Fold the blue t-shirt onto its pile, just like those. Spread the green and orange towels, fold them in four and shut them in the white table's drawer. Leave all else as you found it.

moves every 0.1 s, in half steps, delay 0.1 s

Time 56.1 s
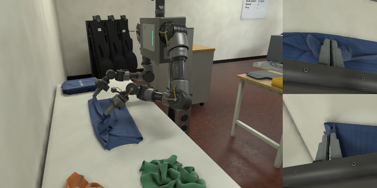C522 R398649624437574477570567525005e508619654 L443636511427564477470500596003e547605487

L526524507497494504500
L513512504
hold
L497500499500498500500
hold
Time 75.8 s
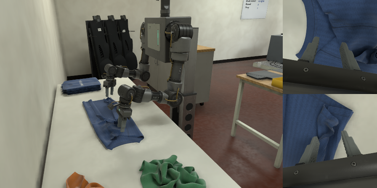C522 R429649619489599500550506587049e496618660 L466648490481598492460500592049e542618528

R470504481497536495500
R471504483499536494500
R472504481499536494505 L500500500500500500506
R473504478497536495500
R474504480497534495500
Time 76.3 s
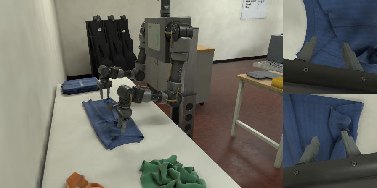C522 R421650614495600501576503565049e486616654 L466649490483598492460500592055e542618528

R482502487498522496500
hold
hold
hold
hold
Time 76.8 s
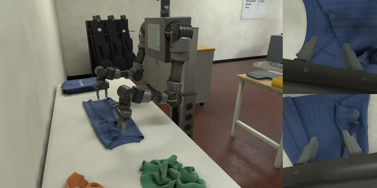C522 R417651611498600500585502552054e482614651 L466649490483598492460500592055e541618528

hold
R496512497500504500500 L502512499
R495524494499510498500 L504524498499500503500
R492528493499512498500 L504528498
R492528493499512498500 L503528496499500503500
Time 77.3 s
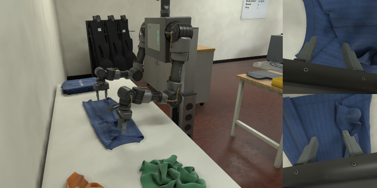C522 R417653610498600500587501549054e482614650 L467651489482598492460500592055e542618530

R491528491499512498500 L503528496499500503500
R492528493499512498500 L501526497499500503500
R494520496 L502520499
R497512499 L502514499
R500508500 L500510500
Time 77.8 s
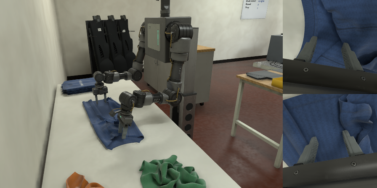C522 R415660608500600500591500541054e481613647 L467658489480598492460499592055e543618534

R501508502 L500508500
R501508502 L500508500
R500510500 L500508500
L500506500
hold
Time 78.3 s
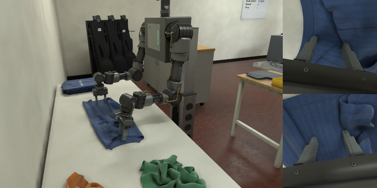C522 R415662608500600500591500541055e481613647 L467661489480598492460499592055e542618535

hold
hold
L499504498
L500506500498498501500
R493506499501496502500 L507504505500496500500
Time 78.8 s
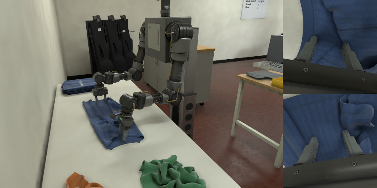C522 R415662608500600500591500541055e481613647 L467661489480598492460499592055e542618535

R485506497504492503500 L516504510500492500500
R478506493504490503500 L521506514501490497500
R476506492504488503500 L524504517501488497500
R472504489506488504500 L527504518501488497500
R470504490507486505500 L528506519501488497500
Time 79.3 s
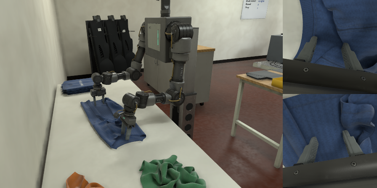C522 R410662607499600503588500548055e477612646 L472661492481598490452499588055e547619535

R468506490505484506500 L529506521501486497500
R469506487505484504500 L531506525501484497500
R468504485506484504500 L533504530501484497500
R466504481507482505500 L534504532501482497500
R465506480508480507500 L537504533501482497500
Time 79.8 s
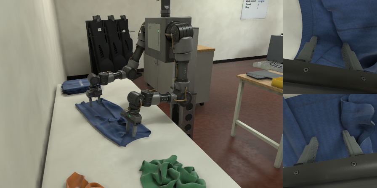C522 R402662603494599509580500559054e470608644 L480661498483598488440499580055e558619534

R467506479508480507500 L537504533502482495500
R467504479508480507500 L536504535503480496500
R469504478505482506500 L532506537501482497500
R478506484505488504500 L520504526501488497500
L510504511
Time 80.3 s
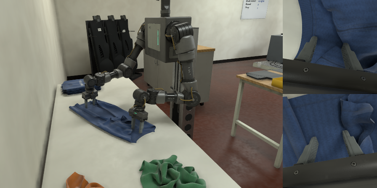C522 R394662598486598513569500572054e462603640 L488661507487598487428500569055e569617526

R497506499500498500500
hold
hold
R488506490504492503500 L513504520501492497500
R473504478505484506500 L526502538501484497500
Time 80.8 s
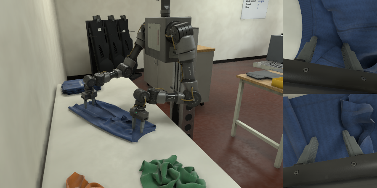C522 R393662597485598514568500573054e461602639 L489661507487598487426499568055e570617525

R467504470506478508500 L532502544501480497500
R468504467507478510500 L531504547503478496500
R471504465507478510500 L530504550504478498500
R474504466505478509500 L528504551504478498500
R477504464505476509500 L526504552503480496500
